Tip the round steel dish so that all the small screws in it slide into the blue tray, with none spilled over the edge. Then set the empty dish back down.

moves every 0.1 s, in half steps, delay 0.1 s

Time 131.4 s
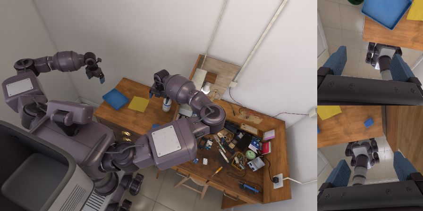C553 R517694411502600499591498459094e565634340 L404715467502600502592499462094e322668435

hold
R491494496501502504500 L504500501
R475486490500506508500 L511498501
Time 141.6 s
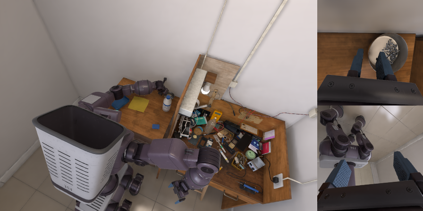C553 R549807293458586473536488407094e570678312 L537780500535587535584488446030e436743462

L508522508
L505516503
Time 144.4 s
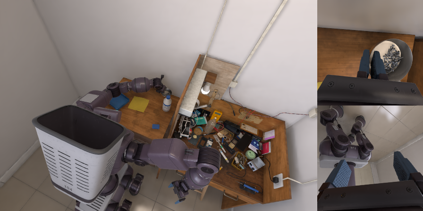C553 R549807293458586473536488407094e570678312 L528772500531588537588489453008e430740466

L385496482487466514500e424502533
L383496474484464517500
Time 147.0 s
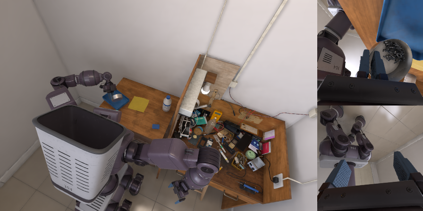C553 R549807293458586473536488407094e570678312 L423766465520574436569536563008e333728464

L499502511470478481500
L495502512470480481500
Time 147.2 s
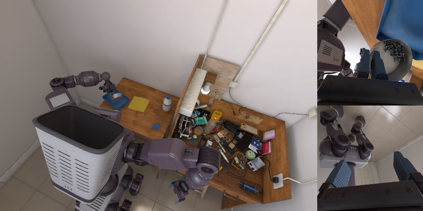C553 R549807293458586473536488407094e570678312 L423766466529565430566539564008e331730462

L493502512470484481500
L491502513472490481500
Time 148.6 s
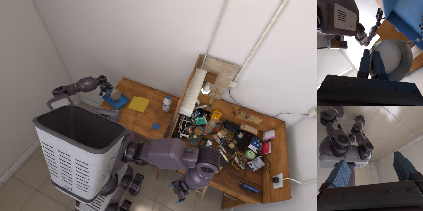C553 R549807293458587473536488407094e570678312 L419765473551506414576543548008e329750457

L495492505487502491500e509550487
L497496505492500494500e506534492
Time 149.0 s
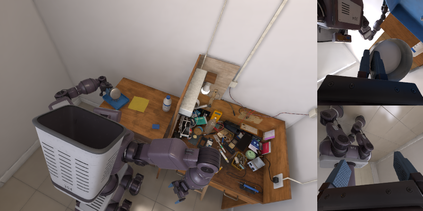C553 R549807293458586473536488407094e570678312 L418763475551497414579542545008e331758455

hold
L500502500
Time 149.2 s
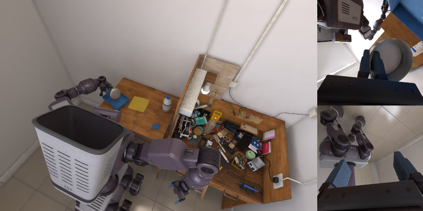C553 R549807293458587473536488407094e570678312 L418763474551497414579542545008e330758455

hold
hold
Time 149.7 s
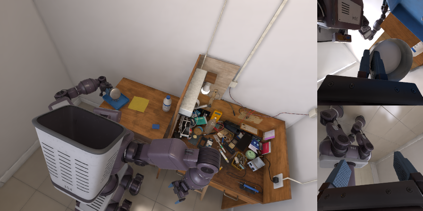C553 R549807293458587473536488407094e570678312 L418763474551497414579542545008e330758455

L506506490521508515500
L509508489528512519500
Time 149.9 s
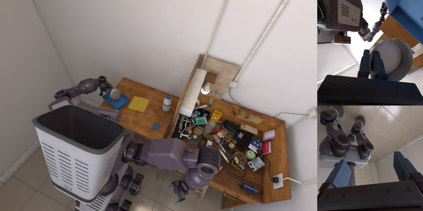C553 R549807293458587473536488407094e570678312 L418764474550501413578543545008e331757456

L511508489533514520500
L509508487533516520500
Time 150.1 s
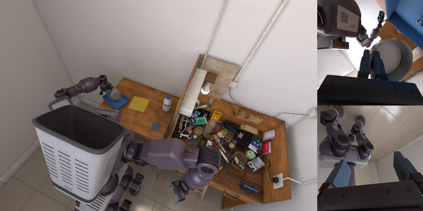C553 R549807293458587473536488407094e570678312 L419765473546513412577544546008e331755457

L507506488532516518500
L505504488532518518500
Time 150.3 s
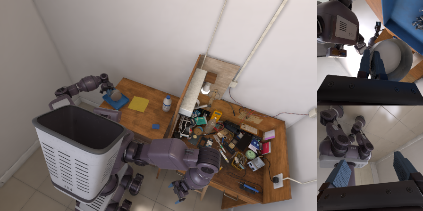C553 R549807293458587473536488407094e570678312 L420766472540526412577544547008e333752459

L505504488533520516500
L503500489533520514500
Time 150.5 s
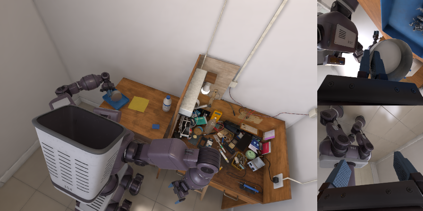C553 R549807293458587473536488407094e570678312 L420766471532538413577543547008e334750461

L501500489533520514500
L501500489532522512500
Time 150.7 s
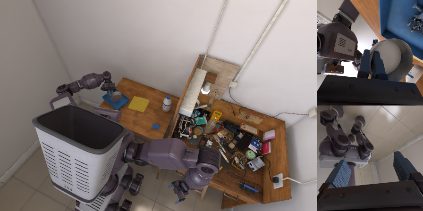C553 R549807293458586473536488407094e570678312 L421766470524549416578542547008e336747462

L506500492532524510500
L513498496532524510500
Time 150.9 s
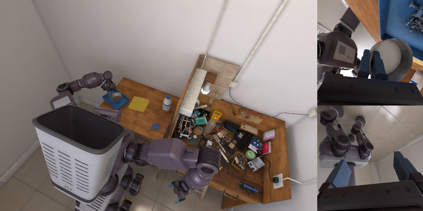C553 R549807293458587473536488407094e570678312 L421766469515560421579540546008e337745464

L528496505533524507500e541470528
L541494512533524506500e551454534
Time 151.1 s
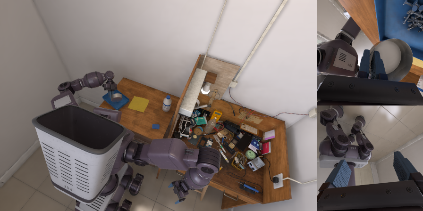C553 R549807293458587473536488407094e570678312 L422766468506569427582538543008e340744466

L559496519532526504500e566448538
L573498523532526504500e581450538
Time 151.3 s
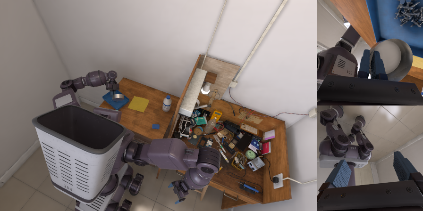C553 R549807293458587473536488407094e570678312 L426766469499577436585535540008e345740469

L585500530532526502500e591448537
L590500533533526499500e596448532
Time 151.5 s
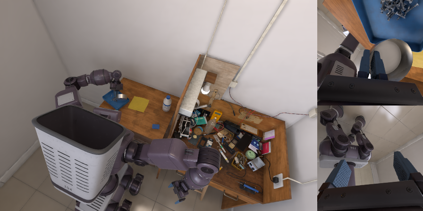C553 R549807293458587473536488407094e570678312 L433766472492583445588532536008e353735473

L593502535532528497500e598456525
L593502535532528495500e596472517
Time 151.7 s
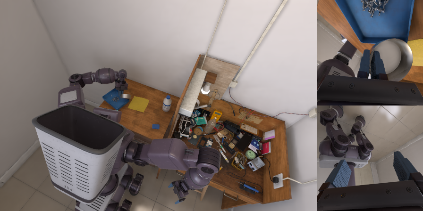C553 R549807293458586473536488407094e570679312 L442766475487589455591529531008e363729477

L592504533529528494500e594486511
L592504533529528494500
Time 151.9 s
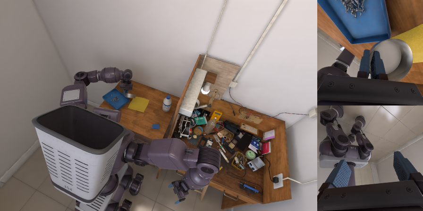C553 R549807293458587473536488407094e570678312 L452766479484593467594525524008e373726479

L594506532529528492500
L596506532530528490500
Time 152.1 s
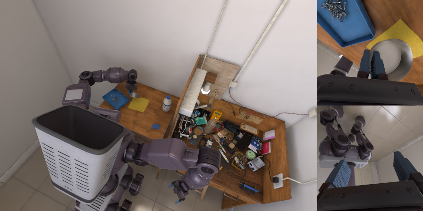C553 R549807293458586473536488407094e570678312 L461766482483596478596521517008e383725479

L596508532530528488500
L598508533528528488500
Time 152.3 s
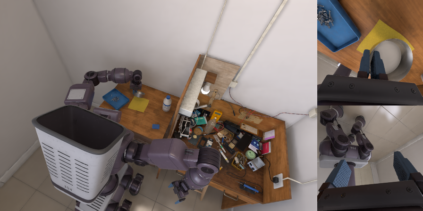C553 R549807293458587473536488407094e570678312 L471767486484598490598517509008e392725479

L600508532525530487500
L600510531525530485500e573496486
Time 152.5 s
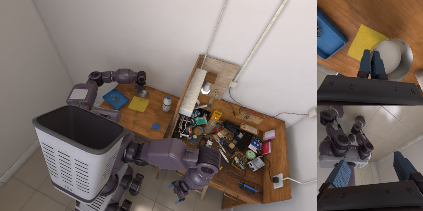C553 R549807293458587473536488407094e570678312 L481767489487599501599513501008e400724478

L599512529524530483500e566498484
L599512529524530481500e564512482
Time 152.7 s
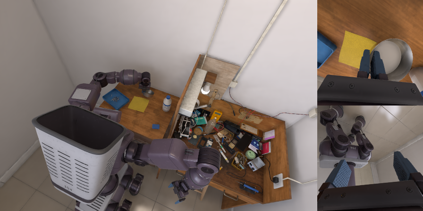C553 R549807293458586473536488407094e570678312 L491768492492599511599509491008e408724477

L603514528524530481500
L603518526521530480500
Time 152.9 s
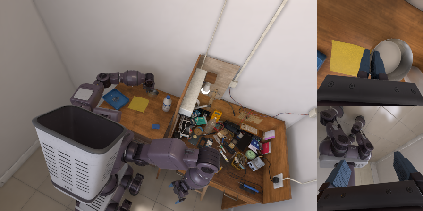C553 R549807293458587473536488407094e570678312 L501769495500598520598504481008e415724475

L598526523521530478500
L588534519518530476500
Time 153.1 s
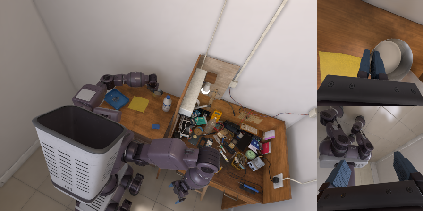C553 R549807293458587473536488407094e570678312 L512770498508596527596500471008e422726472

L573538517516530477500
L558536515515528479500
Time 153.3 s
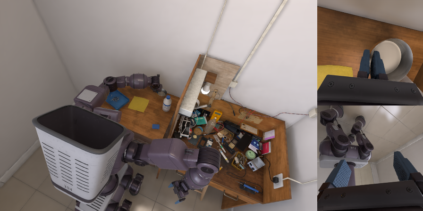C553 R549807293458587473536488407094e570678312 L521773499518593532592495461008e426729470

L541534512512520482500
L526534505507514488500
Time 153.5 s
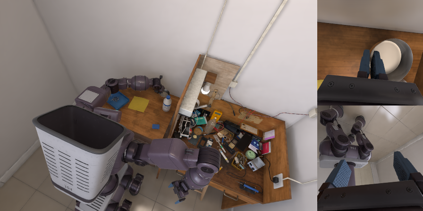C553 R549807293458586473536488407094e570678312 L528776501528590535587492452008e429732469

L513534503
L504530501
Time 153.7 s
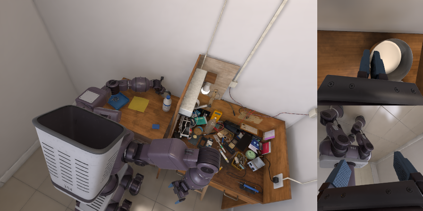C553 R549807293458587473536488407094e570678312 L531779502534587536584489447008e429734468

L499524498
L499514498
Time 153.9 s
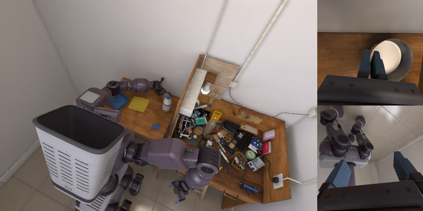C553 R549807293458587473536488407094e570678312 L531783502535587536583489446008e430736468

hold
L500504500
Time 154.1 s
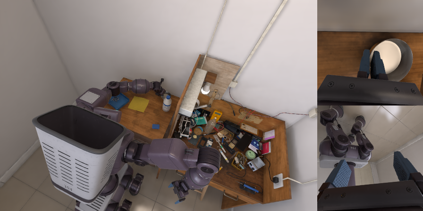C553 R549807293458587473536488407094e570678312 L531784501535587536583489446008e430737467

hold
hold
L500502500500500500523
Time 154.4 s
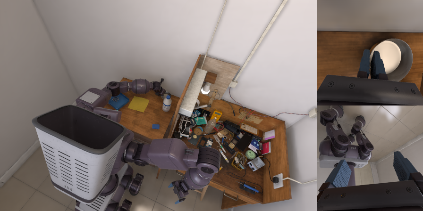C553 R549807293458586473536488407094e570678312 L531784501535587535583488446008e430737467

hold
hold
hold
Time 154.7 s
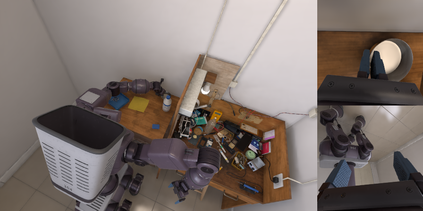C553 R549807293458586473536488407094e570679312 L531784501535587535583488446008e430738467

hold
hold
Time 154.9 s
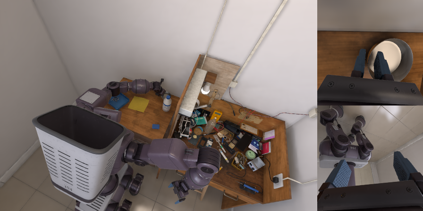C553 R549807293458586473536488407094e570679312 L531785501535587535583488446029e430738467

hold
hold
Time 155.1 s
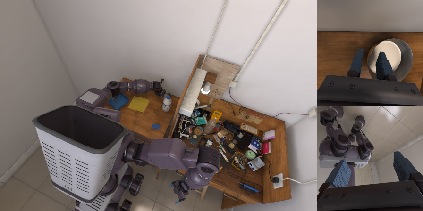C553 R549807293458587473536488407094e570678312 L531785501535587535583488446031e430738467

L498494499e499488502
L495482495
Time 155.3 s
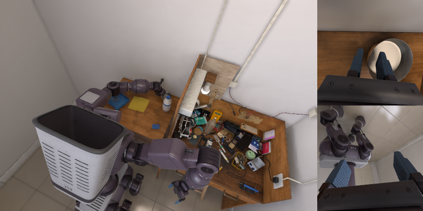C553 R549807293458587473536488407094e570678312 L531785501535587535583488446031e430738467

L487458489
L476438482
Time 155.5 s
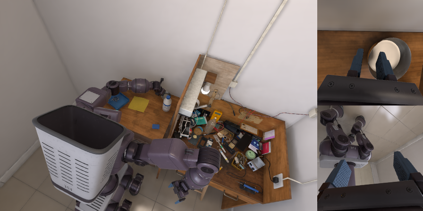C553 R549807293458587473536488407094e570678312 L530782501535587535583488446031e429736468

L467418484500500500540
L462406490500500500540
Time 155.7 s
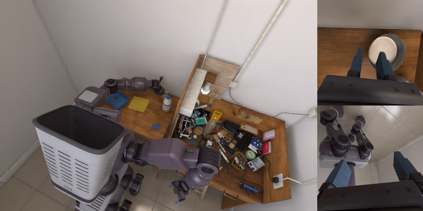C553 R549807293458586473536488407094e570678312 L528775499535587535583488446031e426733470

L464406497500500500540e464446518
L468420503500500500540
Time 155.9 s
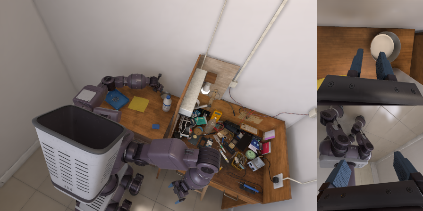C553 R549807293458587473536488407094e570678312 L524765498535586536583488446031e422729472

L476446504500500500540
L488476503499500502540
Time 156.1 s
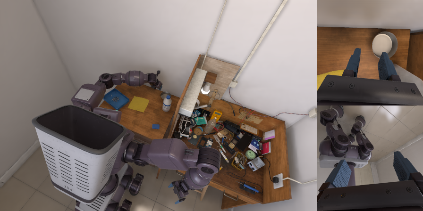C553 R549807293458587473536488407094e570678312 L521757498535586536583488446048e418723474

L498494501499500502539
hold
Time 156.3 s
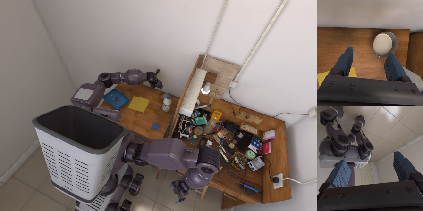C553 R549807293458586473536488407094e570679312 L520756499535587535583489446077e417722474

hold
hold
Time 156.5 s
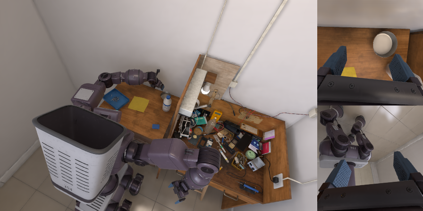C553 R549807293458586473536488407094e570679312 L520756498535587535583489446094e417722474

hold
hold
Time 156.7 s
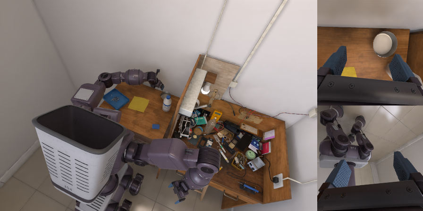C553 R549807293458587473536488407094e570678312 L520756498535587535583489446094e417722474

hold
hold
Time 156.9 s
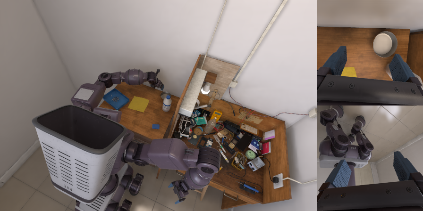C553 R549807293458587473536488407094e570678312 L520756499535587535583489446094e417722474

L500500500
hold
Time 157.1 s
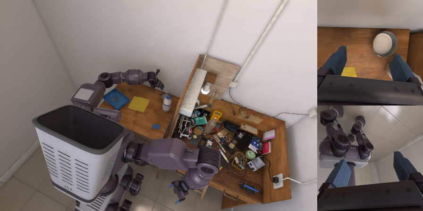C553 R549807293458587473536488407094e570678312 L520756498535587535583489446094e417722474

hold
hold
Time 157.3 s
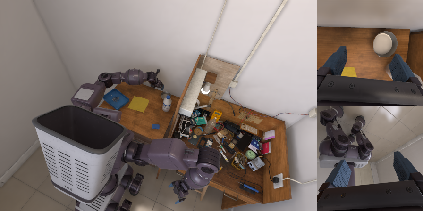C553 R549807293458587473536488407094e570678312 L520756498535587535583489446094e417722474

done
